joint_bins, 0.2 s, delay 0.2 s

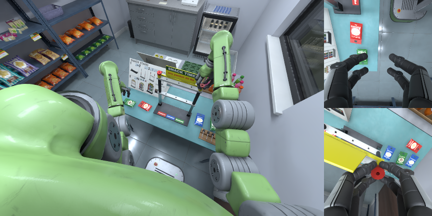R joints -19 38 61 10 55 -141 136, 616 -13 417, 0 0 -100, 46 -89 0, 4, tips 19 -9 146, 18 10 146, -18 10 146, -18 -11 147. L joints 39 -17 79 48 57 -144 18, 405 464 288, 0 0 -100, -100 0 0, 45, tips 18 31 146, 18 -30 146, -18 -30 146, -18 30 146. Torso joints 835. Base. Camera 97 29 916, 47 20 -86, 40 -92 0

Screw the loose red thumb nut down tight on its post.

128 128 128 128 128 128 128 12 128 122 130 128 137 131 128 138 131 128 117 132 128 128 128 128 128 128 128 91 128 128 128 128 128 128 128 128 128 128 128 128 128 128 128 128
